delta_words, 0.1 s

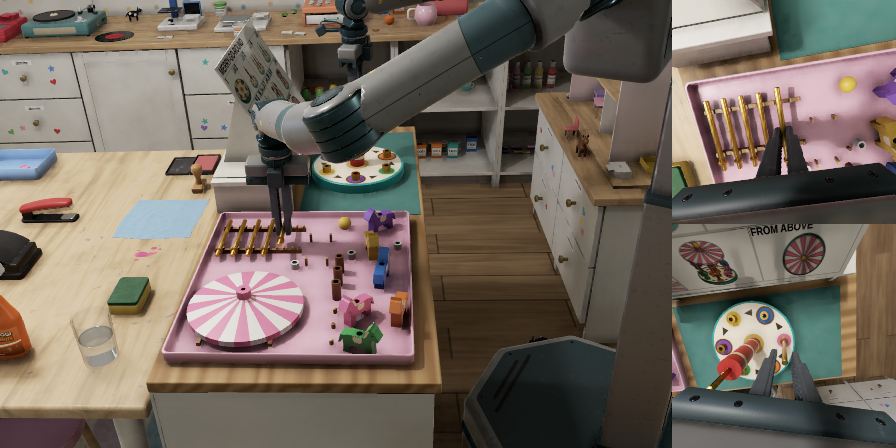R 23 650 1732, 1 100 0, 32 -1 95, 26. L -151 763 1298, 0 100 1, 100 0 -8, 9. Base. Camera 1570, -3 50 86, 100 5 0

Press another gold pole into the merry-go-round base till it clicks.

R up 11 away 1 tipleft 1 L right 23 up 45 away 8 tipaway 7 cw 1 tipright 1 close 9 B500500500
